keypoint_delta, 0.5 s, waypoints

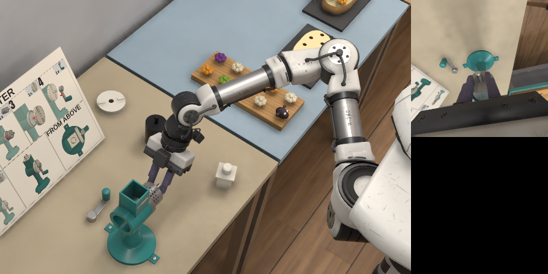R 33 1377 966, -25 90 -35, 81 0 -58, 26. Base. Camera 1532, 9 77 63, 99 -11 0

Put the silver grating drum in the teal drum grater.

R493499490
